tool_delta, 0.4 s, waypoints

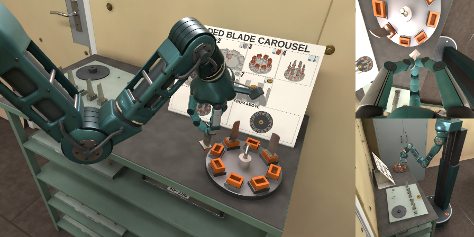R 87 388 493, 1 100 4, -76 4 -65, 2, tips 0 -10 153, 8 5 151, -8 4 151. Base. Camera 523, 2 59 80, 100 -4 0

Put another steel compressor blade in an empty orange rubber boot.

R547498507500502510520t500528481i479481481m522480481 B500500500
